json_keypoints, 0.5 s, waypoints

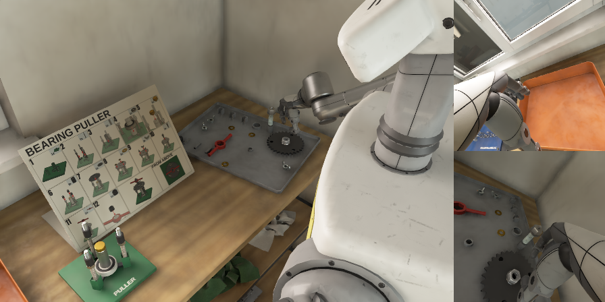R 357 -657 82, 0 0 -100, 72 -69 0, 21, tips 16 25 122, 17 77 123, 7 47 80, -11 43 71. L 596 374 342, 0 0 -100, -99 -11 0, 104, tips 9 10 133, 25 -112 135, 6 -113 135, -11 -113 131. Base. Camera 88 408 854, 33 -70 -63, -91 -42 0
{"right": {"points": [356.9, -656.7, 202.2, 342.2, -642.7, 82.2, 371.6, -670.8, 82.2], "thumb": [15.5, 25.1, 121.8], "index": [17.2, 76.9, 123.0], "middle": [6.7, 47.0, 80.2], "ring": [-10.6, 43.4, 71.3]}, "left": {"points": [596.4, 373.2, 461.9, 534.4, 367.0, 342.2, 657.3, 380.5, 341.7], "thumb": [8.8, 9.9, 133.1], "index": [24.9, -112.5, 134.8], "middle": [6.5, -112.6, 135.3], "ring": [-11.4, -113.3, 131.3]}, "base": [0.0, 0.0, 0.000]}

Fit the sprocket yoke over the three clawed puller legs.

{"right": {"points": [356.6, -656.0, 140.4, 341.9, -642.0, 20.4, 371.2, -670.0, 20.4], "thumb": [15.2, 25.1, 121.8], "index": [17.2, 77.0, 123.1], "middle": [6.7, 47.0, 80.3], "ring": [-10.6, 43.4, 71.8]}, "left": {"points": [596.1, 373.2, 462.1, 534.1, 366.9, 342.3, 657.0, 380.4, 341.8]}, "base": [0.1, -0.2, 0.000]}
